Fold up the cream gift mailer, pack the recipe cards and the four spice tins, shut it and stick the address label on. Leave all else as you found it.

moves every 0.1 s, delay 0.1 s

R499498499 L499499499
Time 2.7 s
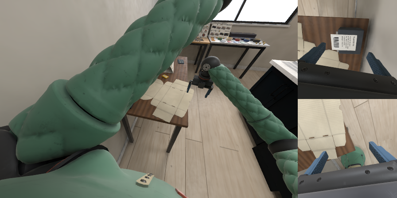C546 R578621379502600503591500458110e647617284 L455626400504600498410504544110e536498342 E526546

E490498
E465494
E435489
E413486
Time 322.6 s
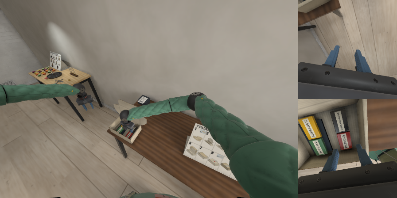C542 R453699371501600505591501458048e577600361 L368670412506600498412504453036e325555306 E500541

R518470498501482500500 L518492508498493498500
R517476499501482500500 L517492507498493499500
R515480500501482501500 L517492507498493499500
R514481500501482501495 L519492507498493498500
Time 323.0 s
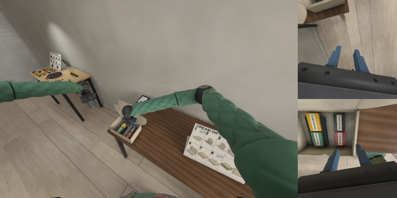C542 R460688370499600507599502483045e585591362 L375667416508600496418504444035e328555311 E500541

R514482500501483501500 L519493508498493499500e516502521
R513482499501483500500 L518493508498492499497e517501523
R514483499501482500500 L519492508498492499500
R515482500502482501495 L519492507498493498506
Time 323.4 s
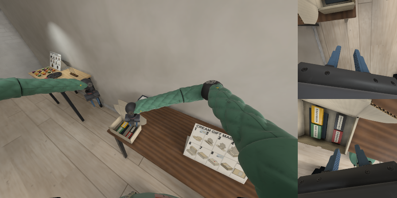C542 R466681369496600507600503509040e591583362 L382665420511599493425504434034e332554316 E500541

R515482500501482501500 L520493508498493498500
R515482501501482501500 L519494508498493499500
R514483500501482501500 L520495508498493499500
R514484501502483501497 L521497507498493499500
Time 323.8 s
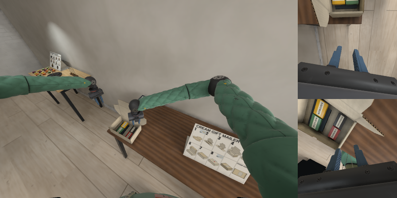C542 R473674369492599508593504536035e598577362 L389664424514599492432503427031e336555321 E500541

R514485503502483501500 L522499506499493499500
R515488504501482500500e510487499 L521500506499494499500e519506520
R517490507501482500500e510488499 L520500506498494499500e518506521
R517492509501482501500 L520501506498494499500e519508520
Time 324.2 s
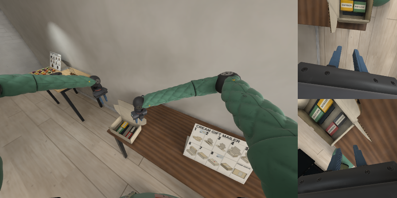C542 R480668370489599508580504560032e604569361 L398663427517598491440503420031e341555327 E500541

R517495511501483501500 L521502505499494499500e519510520
R518496513502483501503 L522502505499494499500e519509519
R518498513502483501500 L522504505499494499500e520512520
R517498514501483501500 L521502506499495499500e520512519
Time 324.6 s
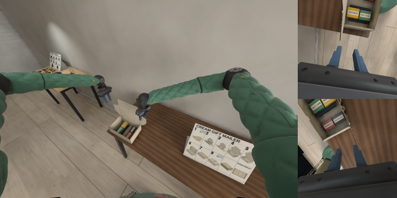C542 R488666376486599507562504579032e611566358 L406665430519598490447501415031e346556331 E500541

R513498511501487500496 L516501505499496499500e518509516
R510498508501491500500 L511500503499497499500e515509514
L505500500
R502500498500499500500
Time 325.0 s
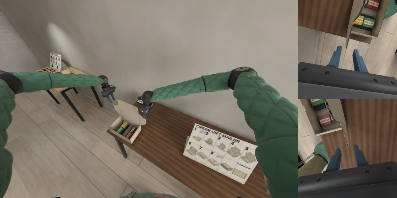C542 R493665381484599505547503588031e614564357 L411666432521597489452501412031e348556334 E500541

R500496499
hold
hold
hold
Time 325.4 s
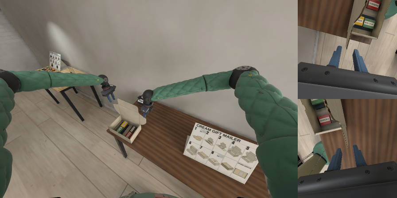C542 R493665381484599505547503588031e614564357 L412665432521597489452501412031e348556334 E500541

hold
hold
L502497499
L503497499
hold
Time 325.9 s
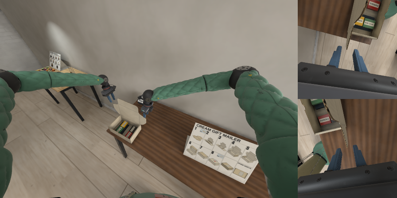C542 R493665380484599505547503588031e614564357 L412665432521597489452501412031e348555334 E500541

hold
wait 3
Re497506501 L501497499e507508508
R501498499e496506502 Le507510507
Re496507502
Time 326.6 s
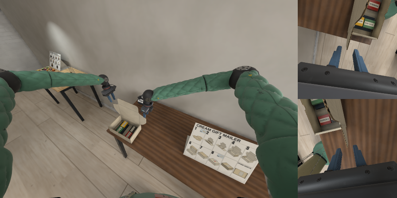C542 R493664380484599505547503588031e614564357 L412664432521597489452501412031e348556334 E500541

hold
Re498508501 Le507511507
Re498511501 Le506512506
Re498512501 Le506515506
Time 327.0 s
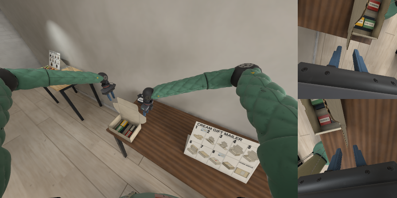C542 R493660381484599505547503588031e615561357 L412660432521597489452501412031e347553333 E500541

Re498510501 Le506514505
Re498511501 Le506514505
R501498498e499512501 Le506515505
Re499512501 Le505516504
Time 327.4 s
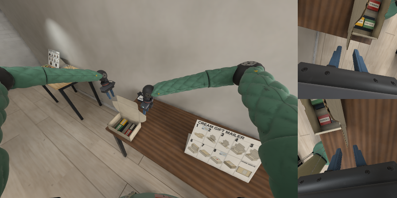C542 R493653381484599505547503588031e616557356 L412653432521597489452501412031e346550332 E500541

Re499513501 Le505516504
Re498513501 Le506516505
Re498514501 Le506518505
Re499515500 Le505518504
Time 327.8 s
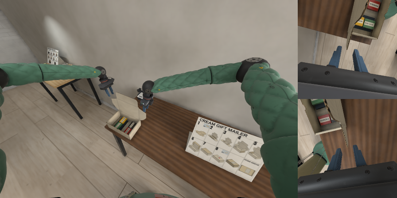C542 R493645381484599505547503588031e617553356 L412645432521597489452501412031e345547331 E500541

Re499515500 L501497499e505517504
Re498515500 Le506518505
Re498515500 Le506518505
Re498515500 Le505519505
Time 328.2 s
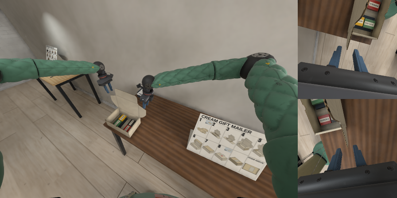C542 R493635381484599505547503588031e618548355 L412635432521597489452501412031e344543329 E500541

Re498514500 Le506518505
Re498514500 Le506516505
Re498516500 Le506518505
Re498516500 Le506519505
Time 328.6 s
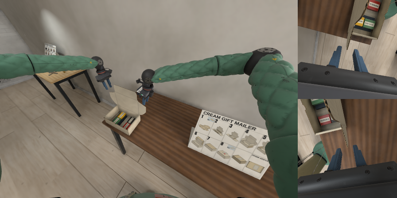C542 R493626381484599505547503588031e619543354 L412626432521597489452501412031e343539328 E500541

Re498516500 Le506518505
Re498516500 Le506518506
Re497515500 Le507517506
Re497514500 Le507517506
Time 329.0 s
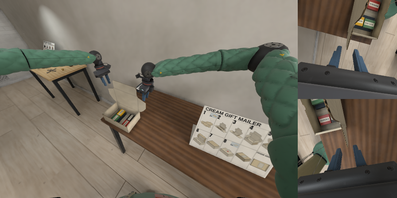C542 R493617381484599505547503588031e620538353 L412617433521597489452501412031e343535327 E500541

Re497515500 Le507518506
R501499499e497516500 Le507518506
Re497516500 Le507517506
Re497515501 Le507516506
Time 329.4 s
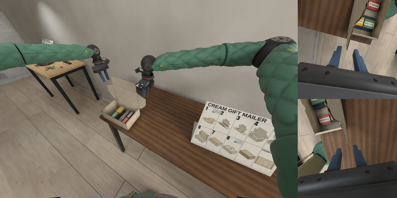C542 R493607381484599505547503588031e620533352 L412607433521597489452501412031e343531326 E500541

Re497514501 Le507515507
Re497512501 L501499498e507513507
Re497512501 Le507512507
R501499499e497511502 Le507511507
